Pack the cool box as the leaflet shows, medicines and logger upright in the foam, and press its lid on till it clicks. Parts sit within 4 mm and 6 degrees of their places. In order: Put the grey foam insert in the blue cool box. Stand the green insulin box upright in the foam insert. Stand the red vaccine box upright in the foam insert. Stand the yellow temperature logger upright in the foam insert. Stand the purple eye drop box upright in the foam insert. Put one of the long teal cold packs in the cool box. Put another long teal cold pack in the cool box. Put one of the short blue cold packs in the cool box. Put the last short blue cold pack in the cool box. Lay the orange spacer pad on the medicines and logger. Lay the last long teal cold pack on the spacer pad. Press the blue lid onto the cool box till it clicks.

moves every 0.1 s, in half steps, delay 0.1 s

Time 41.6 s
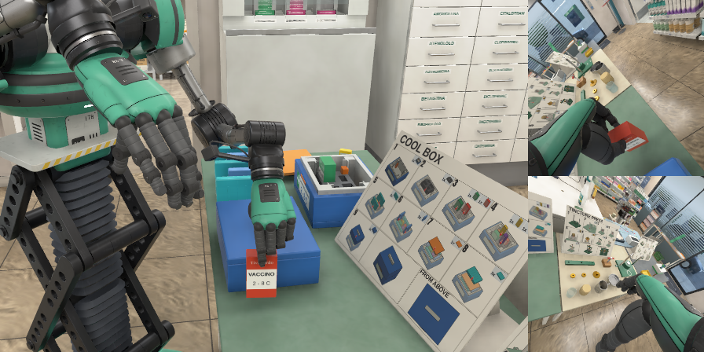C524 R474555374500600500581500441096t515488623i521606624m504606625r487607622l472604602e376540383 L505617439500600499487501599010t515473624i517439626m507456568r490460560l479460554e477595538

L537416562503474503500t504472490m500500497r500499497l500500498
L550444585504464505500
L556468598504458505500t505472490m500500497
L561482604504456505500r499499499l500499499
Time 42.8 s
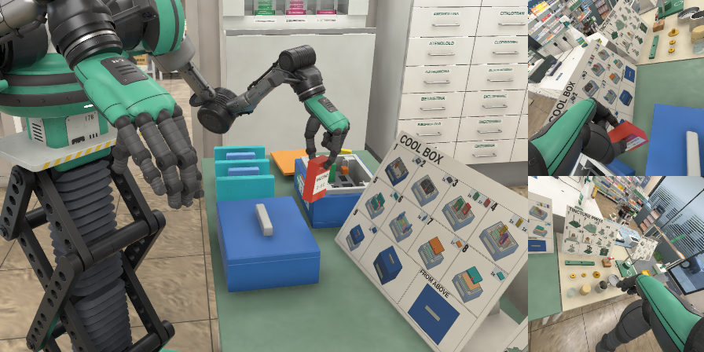C524 R474554374500600500581500441096t515488623i521606624m504606625r487607622l472604602e376540383 L538599496489599499418491556011t516473624i517439626m507455563r490457556l478459551e477593564

L560488607503456505500
L562488606501454506500
L562488606501454506500
L562486606500456504500
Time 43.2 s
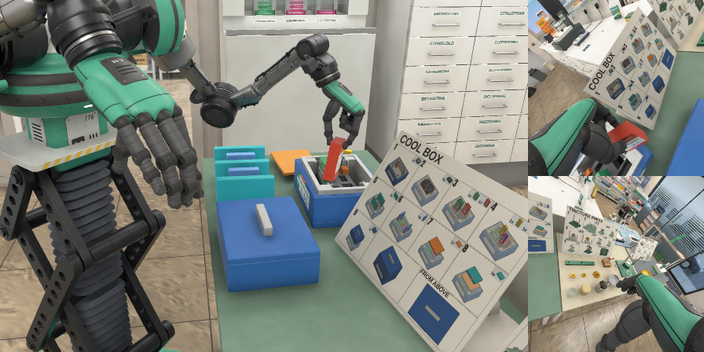C524 R474554374500600500581500441096t515488623i521606624m504606625r487607622l472604602e376540383 L552596520485599494404487523011t516473624i517439626m507455563r490457556l478459551e478590570

L561488604500456504500
L557504599498456505500t505471489l500499500
L550528589499462503500
L533560557501476502500
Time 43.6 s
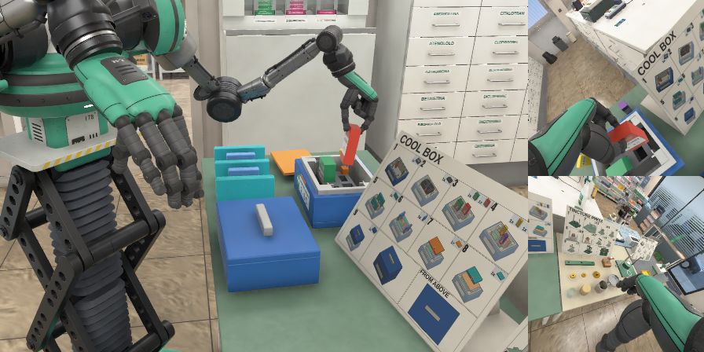C524 R474554374500600500581500441096t515488623i521606624m504606625r487607622l472604602e376540383 L563596539484598488401483496011t516473624i517439626m507455563r490457556l478459551e480588572

L515582524500490500500
L503578503
L499556498
L497530499
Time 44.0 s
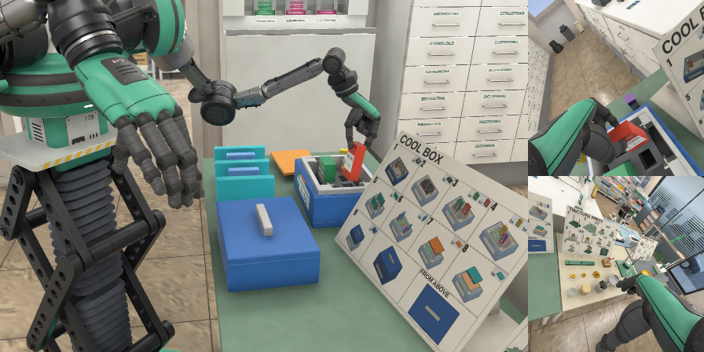C524 R474554374500600500581500441096t515488623i521606624m504606625r487607622l472604602e376540383 L566612544484598487402483489011t517473624i517439626m507455563r490457556l478458551e475591572

L498512501
L500504500
hold
hold
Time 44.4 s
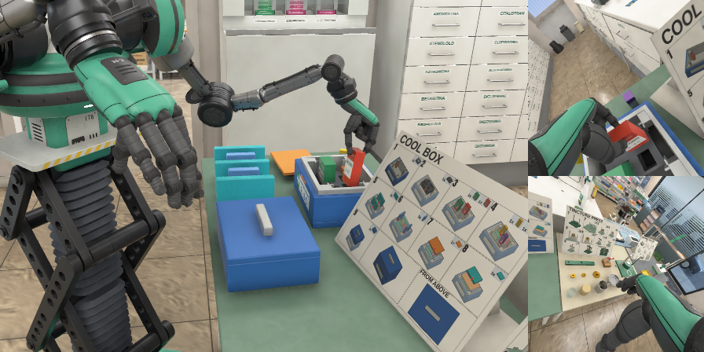C524 R474554374500600500581500441096t515488623i521606624m504606625r487607622l472604602e376540383 L566613544485598487402483489011t517473624i517439626m507455563r490457556l478458551e474591572

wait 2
L498502501502500499500
L499504503504500498500
L499504503
L501506502
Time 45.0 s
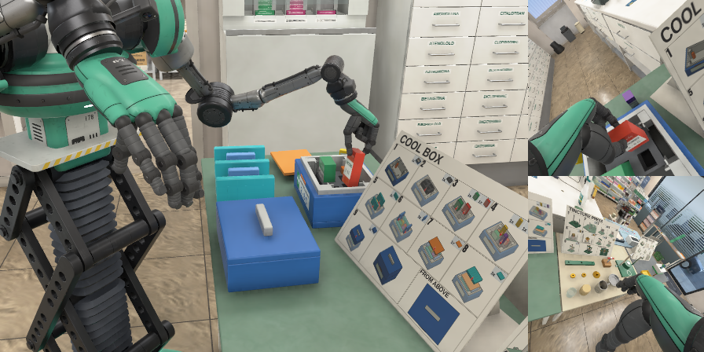C524 R474554374500600500581500441096t515488623i521606624m504606625r487607622l472604602e376540383 L566614544485598488402484489011t517473624i517439626m507455563r490457556l478458551e474591572

L501510502
L500512500
L502508504
L503502507
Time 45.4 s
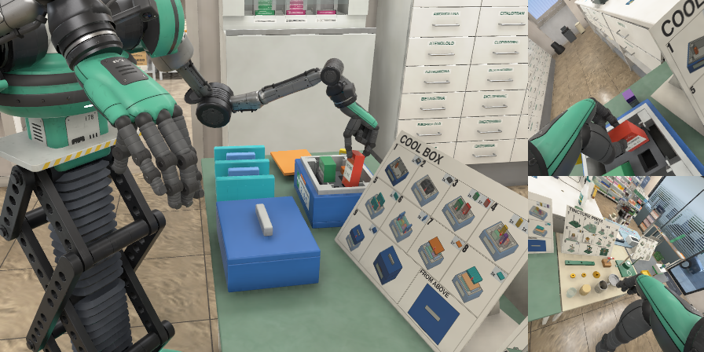C524 R474554374500600500581500441096t515488623i521606624m504606625r487607622l472604602e376540383 L566616544485598489402484489011t517473624i517439626m507455563r490457556l478458551e473592572

L503500507
L501502502502498499500
L496506495506498495500
L489508490510500489500
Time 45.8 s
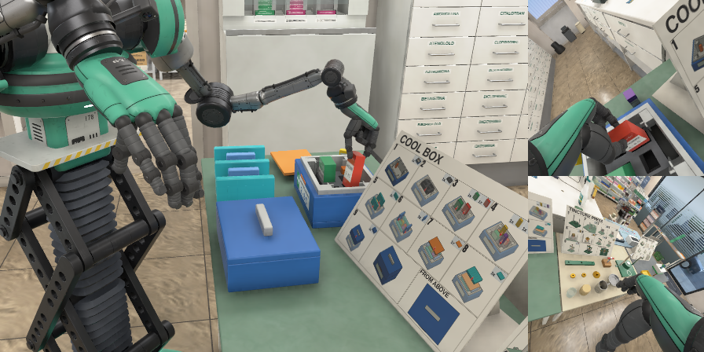C524 R474554374500600500581500441096t515488623i521606624m504606625r487607622l472604602e376540383 L567617545486598489402484488011t517473624i517439626m507455563r490457556l478458551e473592572

L483512486511500486500
L483516486512500483500
L485520487513500485500
L489518490511500486500
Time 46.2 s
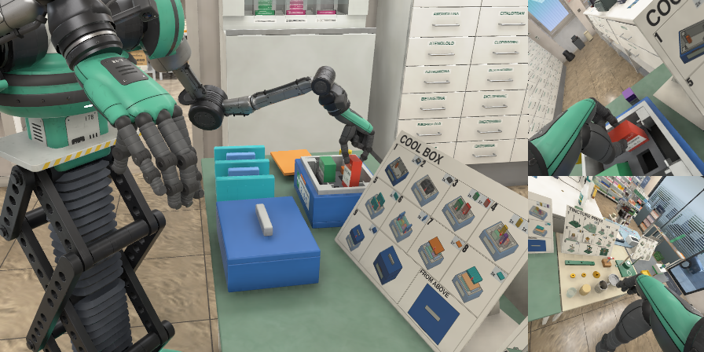C524 R474554374500600500581500441096t515488623i521606624m504606625r487607622l472604602e376540383 L564619543495600497401495487011t517473624i517439626m507455563r490457556l478458551e467594573

L492512493
hold
hold
hold
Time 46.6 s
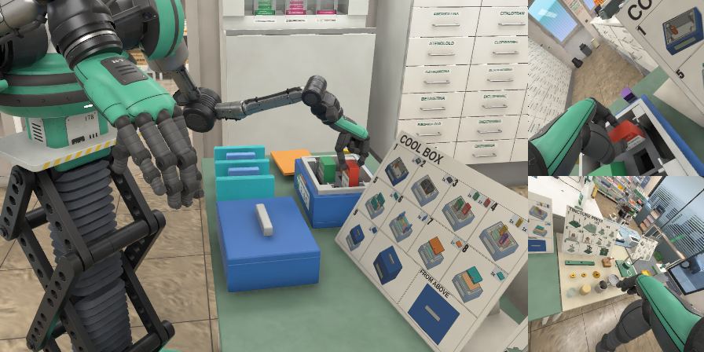C524 R474554374500600500581500441096t515488623i521606624m504606625r487607622l472604602e376540383 L563622542501600502401502487011t517473624i517439626m507455563r490457556l478458551e464596573

L500514500
L500526500
L500526500
L500516500t502478493i503521491
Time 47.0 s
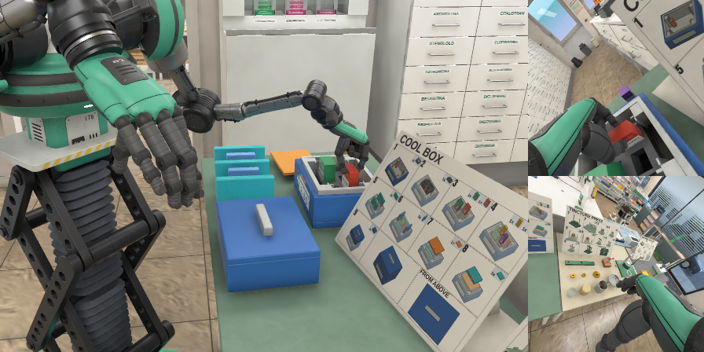C524 R474554374500600500581500441096t515488623i521606624m504606625r487607622l472604602e376540383 L563626542501600502401501487011t517473624i517439626m507455563r490457556l478458551e463596573

L500508500t501492499i501508498
L500504500t500501500i499500500
Lt500501500i498499500
L498502501t500501500i499498500
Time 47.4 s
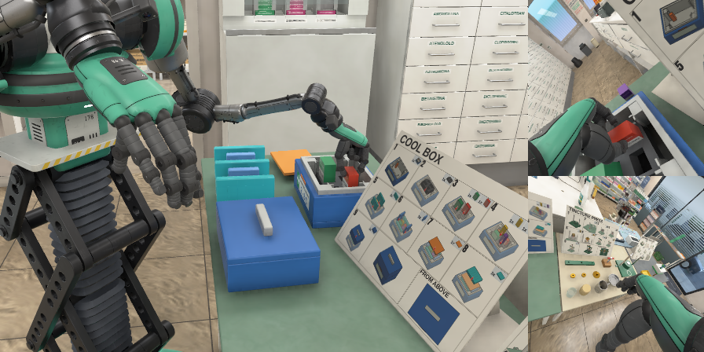C524 R474554374500600500581500441096t515488623i521606624m504606625r487607622l472604602e376540383 L563627542501600502401502487014t517475624i517437626m507455563r490457556l478458551e462596573

L500498500t500502500
L500490500t500505499i500494499m500501502r500501501l500501501
L502472504500498500500t499504500i499493499m500501505r500503503l500500503
L501456513500494500500t499501500m500502507r500502506l500501503
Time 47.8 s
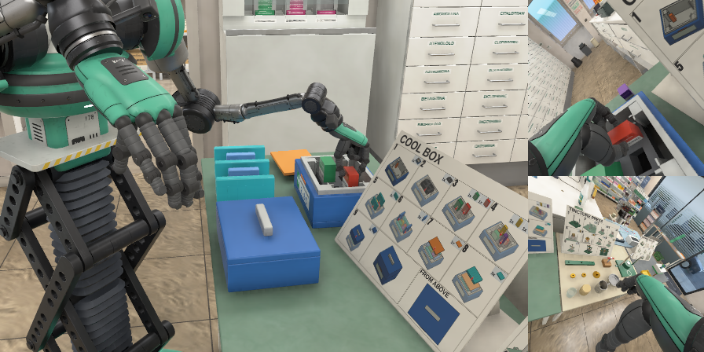C524 R474554374500600500581500441096t515488623i521606624m504606625r487607622l472604602e376540383 L563626542501600502401501487019t517478624i517433625m507456564r490458557l478459552e463596573

L503454540500476500500t499498500i499498500m500501507r500501504l501503504
L508460569500458500500t499498500i499499500m499500506r500500507l500501504
L510476588498448501500r499499504
L510490599498442501500r499500503l500499503
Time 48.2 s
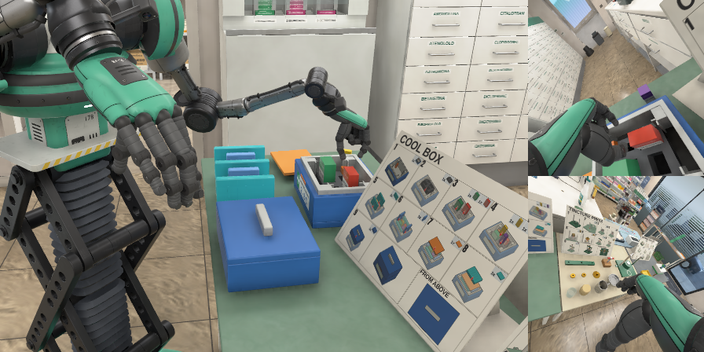C524 R474554374500600500581500441096t515488623i521606624m504606625r487607622l472604602e376540383 L564617552501600502406501467020t516478624i515429625m506457573r490460564l478461557e465595573

L509500601500440500500r500500501
L510500603500440500500
L510500603500440500500l501501501
L512500602500440500500e533482500
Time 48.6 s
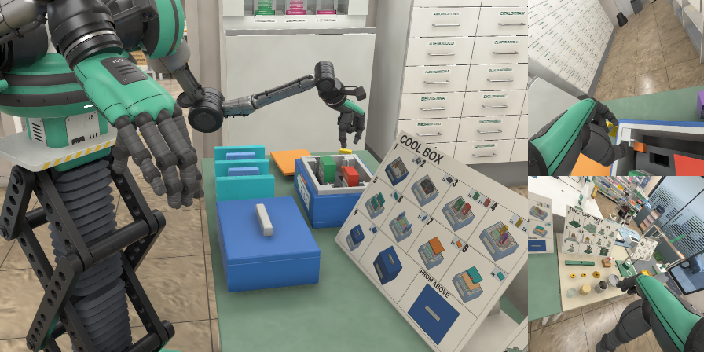C524 R474554374500600500581500441096t515488623i521606624m504606625r487607622l472604602e376540383 L566617573500600500428500430020t515478624i515428625m506457574r490460566l478460559e467595571

L511504596500444500500
L508508584500450500500
L504520557502466499500
L503528531503480501500
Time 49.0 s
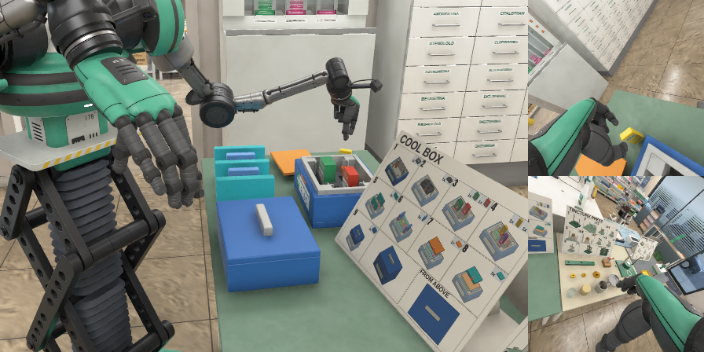C524 R474554374500600500581500441096t515488623i521606624m504606625r487607622l472604602e376540383 L568618592500600499460499409020t515478624i515428625m506457574r490460566l479461560e474591571

L501522513
L502508504
hold
L500502500
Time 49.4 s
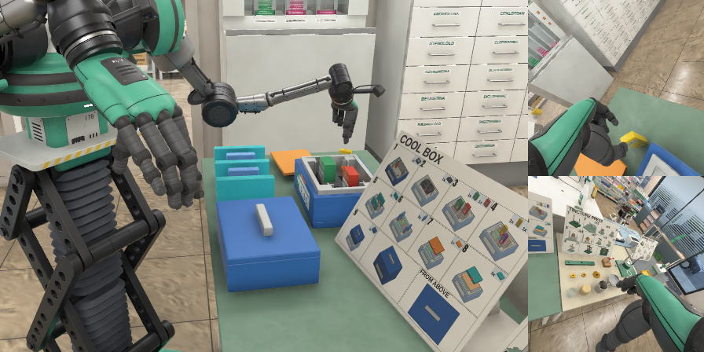C524 R474555374500600500581500441096t515488623i521606624m504606625r487607622l472604602e376540383 L569622595500600500465500406020t515478624i515428625m506457574r490460566l479461560e476591570

hold
L500500500500498500500
hold
hold
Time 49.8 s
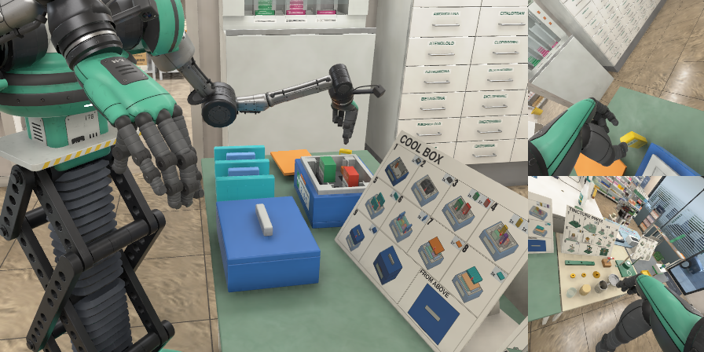C524 R474554374500600500581500441096t515488623i521606624m504606625r487607622l472604602e376540383 L569622595500600500465500406020t515478624i515428625m506457574r490460566l479461560e476591570

L496520500499502498500
L494540501499504498500
L496548500
L498542501t500498500i500502500
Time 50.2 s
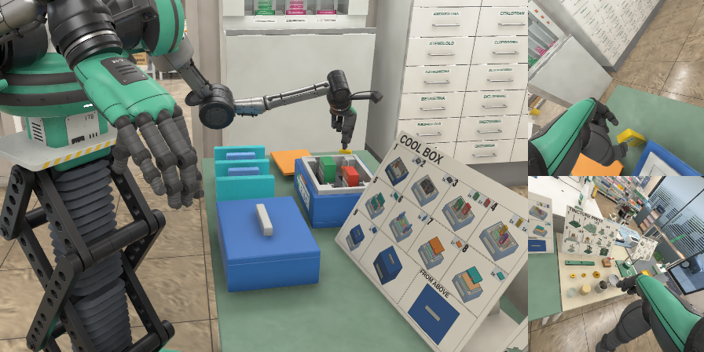C524 R474554374500600500581500441096t515488623i521606624m504606625r487607622l472604602e376540383 L568627595501600500464500407020t515478624i515428625m506457574r490460566l479461560e474592570

L498528501t500496500i500504500
Li500504500
L500502500t500497500i500504500
Lt500497500i500504500
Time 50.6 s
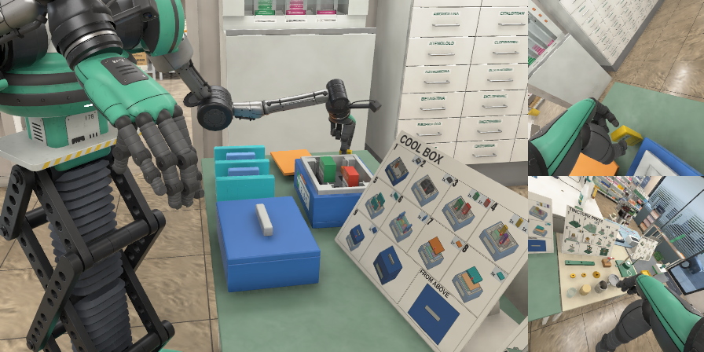C524 R474554374500600500581500441096t515488623i521606624m504606625r487607622l472604602e376540383 L568632595501600500464500407015t516474624i515431625m506457574r490460566l479461560e473593569

Li500504500
Lt500497500i500504500
Lt500497500i500505500
Lt499497500i500505500
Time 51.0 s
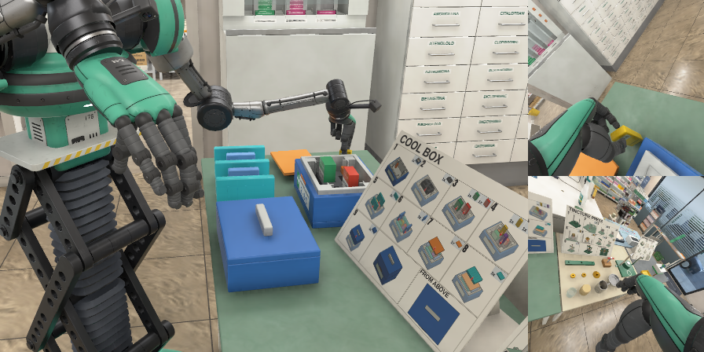C524 R474554374500600500581500441096t515488623i521606624m504606625r487607622l472604602e376540383 L568632595501600500464500407009t516471624i516436625m506457574r490460566l479461560e473593569

Lt499497500i500505500
Lt499497500i500505500
L500496500t500499500i500502500
L500476500t501489497i502511496m500500499r500500499l500500499
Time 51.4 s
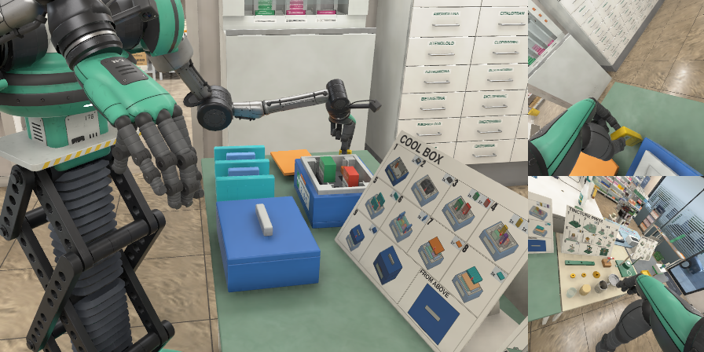C524 R474554374500600500581500441096t515488623i521606624m504606625r487607622l472604602e376540383 L568632595501600500464500407005t515469624i516440626m506457574r490460566l479461560e473593569

L500450500t503478492i504521490m500500497r500500497l500500497
L500418500t503471488i505527486l501500497
L498396496500502500500i505526487m500500497r500500497e519482518
L498386486498514501500t504471488i505526487m500500497r500500497l501499497
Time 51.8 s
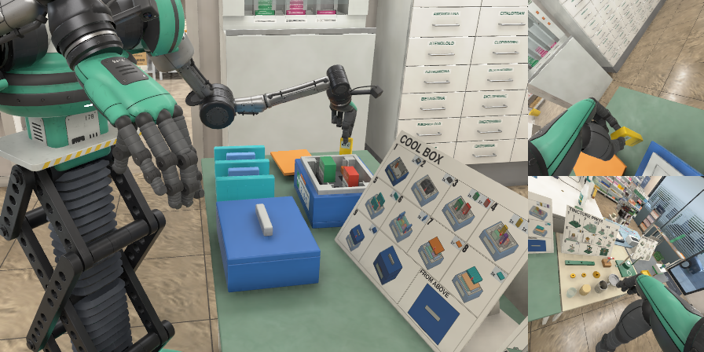C524 R474554374500600500581500441096t515488623i521606624m504606625r487607622l472604602e376540383 L568620595501600500464500407003t515467624i516443625m506456571r490460563l479461557e474592570

L496390473494526501500t504472488m500500497r500500497
L494408459489540501500m500500497r500500497l500500498
L493428446485552500500m500500497r500500497l500500498
L494448439483558501500
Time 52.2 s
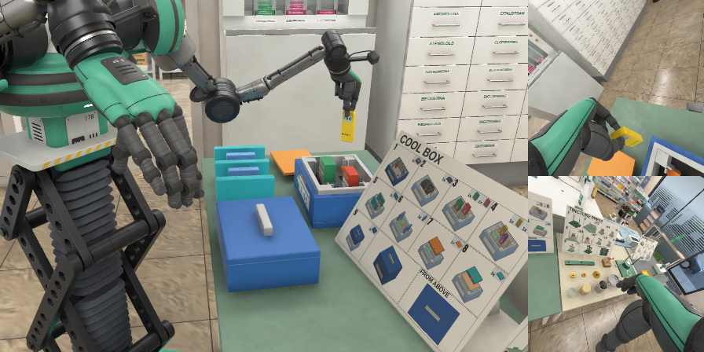C524 R474554374500600500581500441096t515488623i521606624m504606625r487607622l472604602e376540383 L567599588501600495444496417003t515467624i516443625m506456568r490460560l479460554e477589573

L496460438484560503500m500500497r500499498l500499498
L496468438485560505500
L497472437485558505500m500500497
L497482435484558508500m500499498r499499499l500499499e514490502
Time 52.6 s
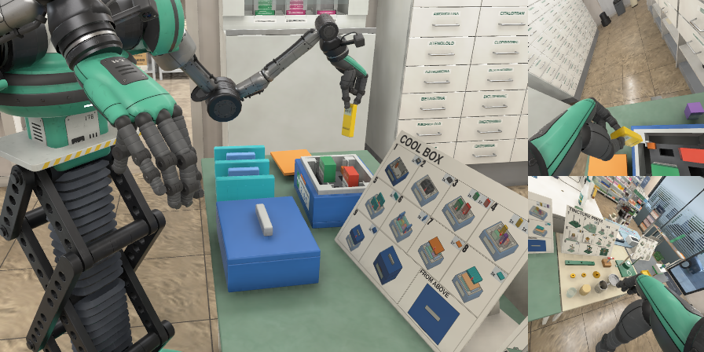C524 R474554374500600500581500441096t515488623i521606624m504606625r487607622l472604602e376540383 L565591574494599485415487449003t515467624i516443625m506456564r491459557l479459552e478588574

L496496438486558509500
L496534449488548508500
R500498500 L497572464492534506500t505472488r500498499
L498594481495518503500
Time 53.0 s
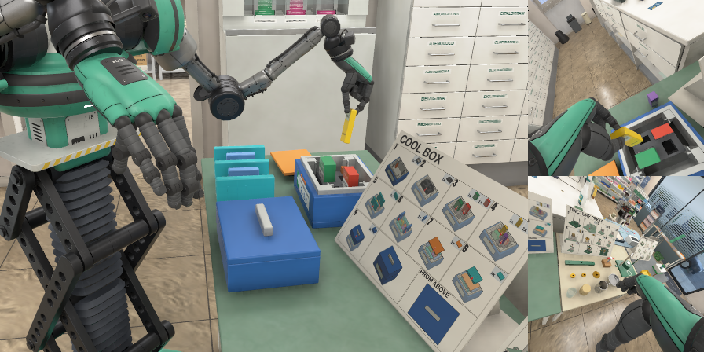C524 R474554374500600500581500441096t515488623i521606624m504606625r487607622l472604602e376540383 L564596562481596481403478487003t515467624i516443625m506455563r490458556l478458551e478588573

L499594494
L500576500
L498554501
L500528500
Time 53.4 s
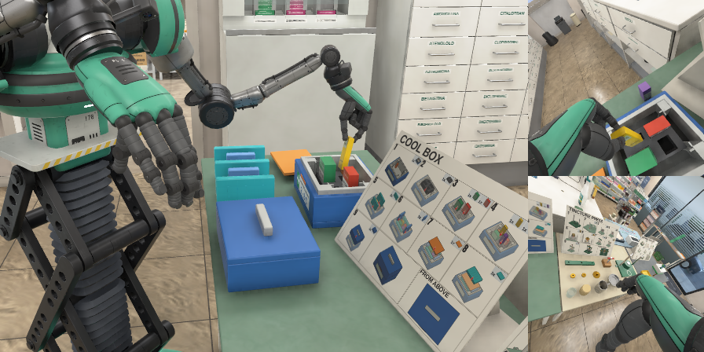C524 R474554374500600500581500441096t515488623i521606624m504606625r487607622l472604602e376540383 L564611561480596481403478490003t515467624i516443625m506455563r490457556l478458551e473592571

L500512500
hold
L500500500
hold
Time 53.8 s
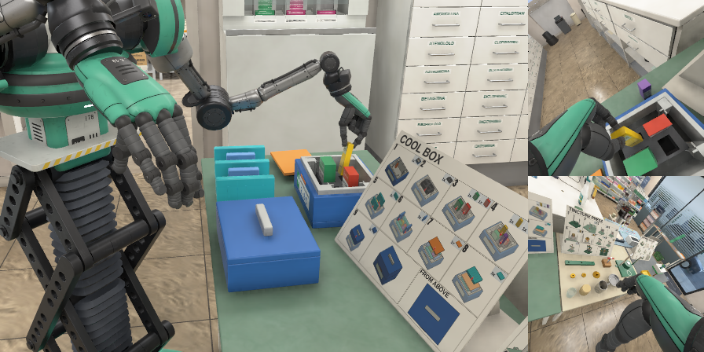C524 R474554374500600500581500441096t515488623i521606624m504606625r487607622l472604602e376540383 L564614561480596481403478489003t515467624i516443625m506455563r490457556l478458551e472593571

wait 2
L504500498501496502500
L507502497501492502500
L507504497
L504506498
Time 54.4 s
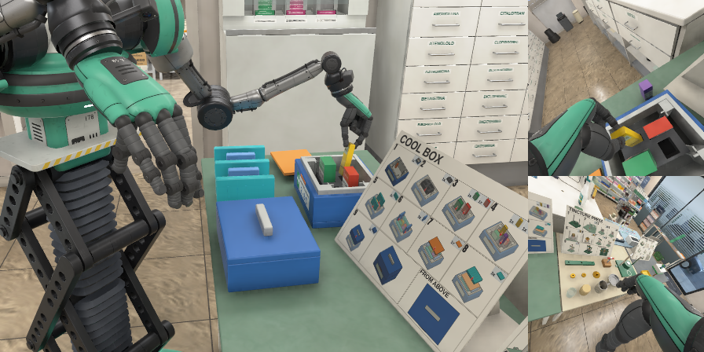C524 R474554374500600500581500441096t515488623i521606624m504606625r487607622l472604602e376540383 L565614560480596480404477486003t515467624i516443625m506455563r490457556l478458551e473593570

L500508500
L498510501
L503506505
L506502508
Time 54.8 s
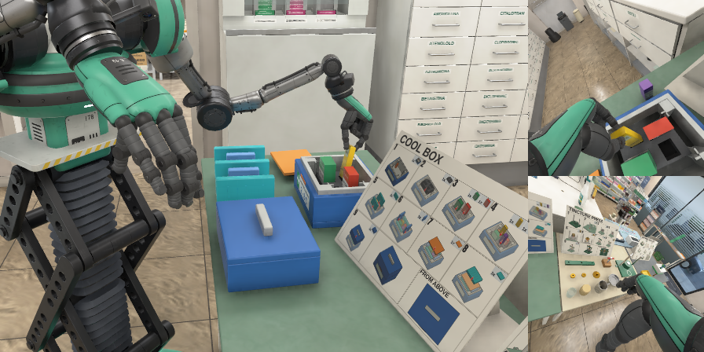C524 R474554374500600500581500441096t515488623i521606624m504606625r487607622l472604602e376540383 L565616561480596480404477486003t515467624i516443625m506455563r490457556l478458551e472593570

L505500506
L499502503502500499500
L493504494507500492500
L485508487513500485500
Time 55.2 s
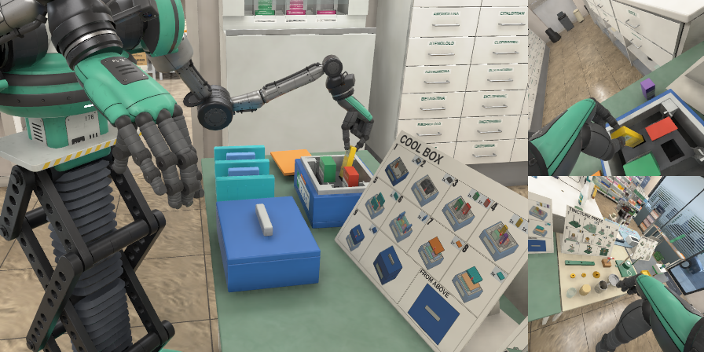C524 R474554374500600500581500441096t515488623i521606624m504606625r487607622l472604602e376540383 L566617561482597482403480485003t515467624i516443625m506455563r490457556l478458551e471593570

L480512481518500481500
L478514477519500480500
L479518479519500480500
L484518483517500484500
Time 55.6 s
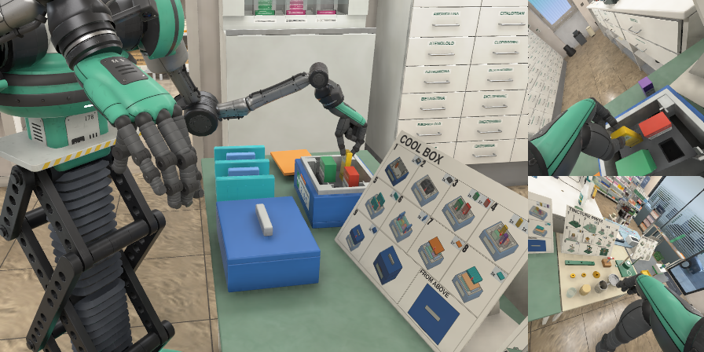C524 R474554374500600500581500441096t515488623i521606624m504606625r487607622l472604602e376540383 L562620558494600494402493484003t515467624i516443625m506455563r490457556l478458551e464597570

L490512492509500491500
hold
L500502500
hold
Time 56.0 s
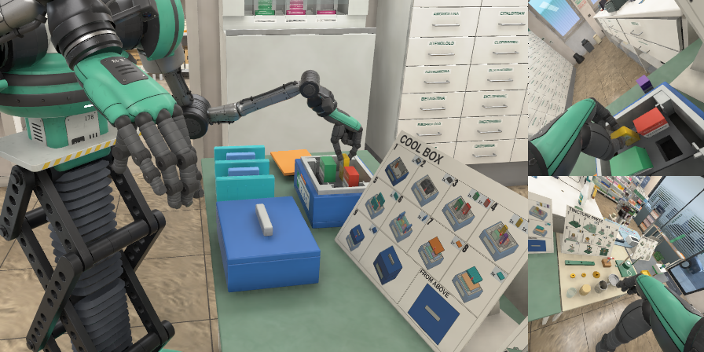C524 R474554374500600500581500441096t515488623i521606624m504606625r487607622l472604602e376540383 L561622557500600500401500484003t515467624i516443625m506455563r490457556l478458551e458599569

hold
hold
L500510500
L500522500
L498524501
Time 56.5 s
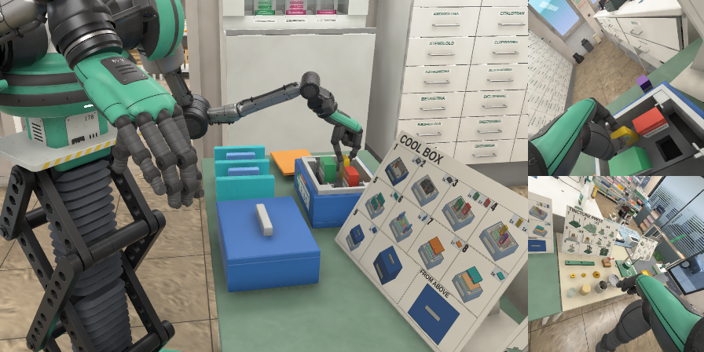C524 R474554374500600500581500441096t515488623i521606624m504606625r487607622l472604602e376540383 L561624556500600500401500484003t515467624i516443625m506455563r490457556l478458551e457599569

L500514500t503478492i504520492
L500508500t501492498i501507498
Lt500501500i498500500
Lt499501500i495499499
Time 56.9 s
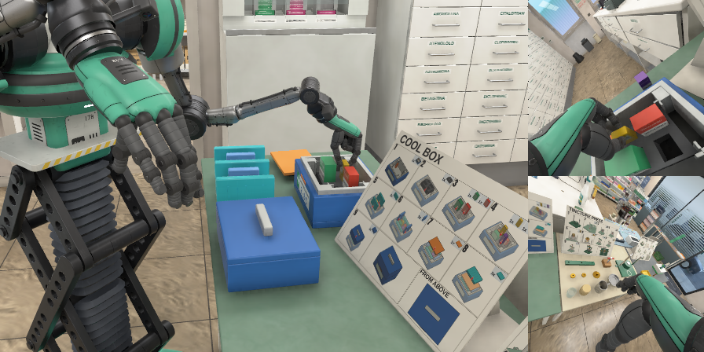C524 R474554374500600500581500441096t515488623i521606624m504606625r487607622l472604602e376540383 L561626557500600500401500483004t515468624i519442626m506455563r490457556l478458551e457599569

Lt501502500i499499500
L500498500t501502500i499498500
L500492500t501503500i499497500
L500480500t500504499i498497499
L500468500t500502500
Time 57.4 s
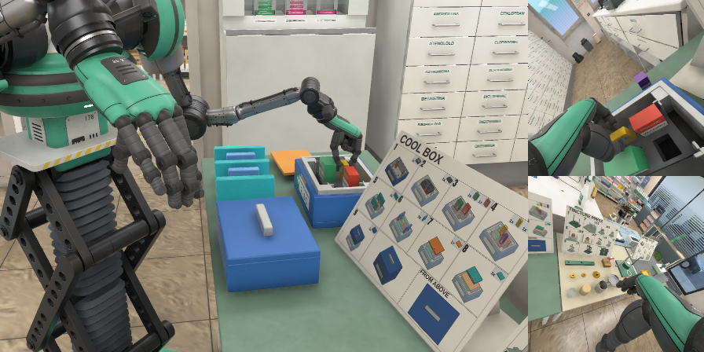C524 R474554374500600500581500441096t515488623i521606624m504606625r487607622l472604602e376540383 L561626556500600500401500484009t516471624i516439625m506455563r490457556l478458551e457599569

L500452500m500500501
L503440501t500499500i500499500m500499504r500501502l501502503
L501448502t500499500m500501506r500502506l501502506
L500464500i500499500m500503506r500501504
